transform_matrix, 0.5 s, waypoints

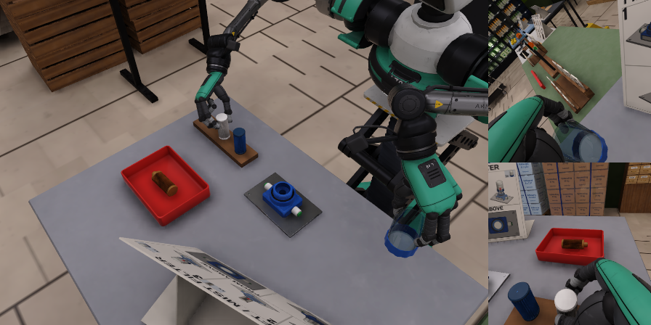R 512 -258 74, 0 64 -76, 100 0 0, 25, tips 16 25 124, 22 64 125, 8 65 125, -10 41 57, -21 41 51. L 470 309 213, 0 0 -100, -17 -99 0, 47, tips 15 -13 124, 24 -75 125, 7 -74 125, -10 -43 56, -22 -42 50. Base. Camera 904 468 809, -36 -57 -74, -82 57 -5
right matrix: 0.001 1.000 -0.001 0.512 0.765 0.000 0.644 -0.258 0.644 -0.002 -0.765 0.074; gripper: 0.025; thumb: 0.016 0.025 0.124; index: 0.022 0.064 0.125; middle: 0.008 0.065 0.125; ring: -0.010 0.041 0.057; little: -0.021 0.041 0.051
left matrix: 0.985 -0.172 -0.005 0.470 -0.172 -0.985 0.003 0.309 -0.005 -0.002 -1.000 0.213; gripper: 0.047; thumb: 0.015 -0.013 0.124; index: 0.024 -0.075 0.125; middle: 0.007 -0.074 0.125; ring: -0.010 -0.043 0.056; little: -0.022 -0.042 0.050
base: 0.000 0.000 0.000

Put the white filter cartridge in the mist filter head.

right matrix: 0.000 1.000 0.000 0.512 0.764 0.000 0.645 -0.259 0.645 0.000 -0.764 0.098; gripper: 0.010; thumb: 0.019 0.067 0.104; index: 0.020 0.041 0.116; middle: 0.005 0.044 0.115; ring: -0.010 0.043 0.055
left matrix: 0.985 -0.172 -0.004 0.470 -0.172 -0.985 0.003 0.309 -0.005 -0.002 -1.000 0.213; gripper: 0.033; thumb: 0.020 -0.059 0.108; index: 0.021 -0.051 0.119; middle: 0.006 -0.052 0.117
